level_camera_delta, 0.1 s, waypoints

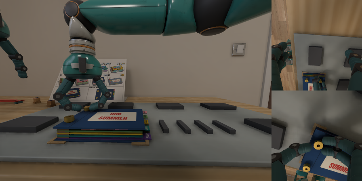R -136 82 258, 0 100 0, 91 0 41, 19, tips 0 -18 129, 12 18 131, -12 16 130. L -354 -23 235, 0 100 0, 1 0 100, 124, tips 0 71 146, 12 -70 147, -12 -70 146. Base. Head 1 6. Camera 121, 0 10 99, 100 0 0

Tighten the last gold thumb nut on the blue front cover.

R499500500500469499501t500500500i500500500m500501500 L500499500500500500499t500500500i500501500m500500500 B500500500 E501500
